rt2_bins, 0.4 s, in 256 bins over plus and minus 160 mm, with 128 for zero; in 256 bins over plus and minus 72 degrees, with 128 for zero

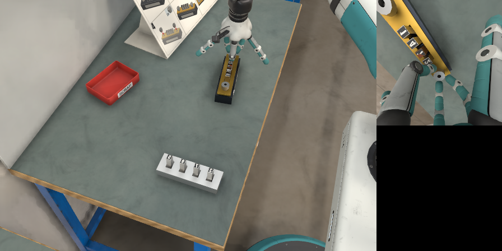R 503 -513 922, 2 -1 -100, 19 -98 1, 29, tips 0 -23 147, 113 -37 129, 13 18 147, -13 18 147, -113 -37 129. Base. Camera 305 443 1783, 21 -57 -80, -94 -35 0

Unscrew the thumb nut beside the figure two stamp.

0 128 128 128 128 128 128 225 128 133 128 128 128 128 126 124 128 130 125 128 128 128 128 128 128 128
